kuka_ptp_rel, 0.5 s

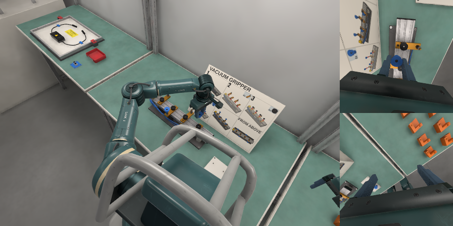R joints 118 71 -94 109 -74 108 -107, 386 -350 276, 0 0 -100, -55 -83 0, 110. L joints 94 38 -90 85 -87 93 -58, 524 198 157, 0 -1 -100, -96 26 0, 28. Torso joints 416. Base. Camera -25 -32 923, 48 37 -80, 61 -79 0

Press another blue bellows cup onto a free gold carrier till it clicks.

R: PTP_REL {A1 0.17, A2 -0.08, A3 0.10, A4 -0.13, A5 0.14, A6 0.23, A7 0.01}
L: PTP_REL {A1 -0.01, A2 2.22, A3 -2.10, A4 -8.90, A5 0.25, A6 -1.65, A7 -4.18}
L: GRIP(0.0)
SET_torso({t1 -1.7})
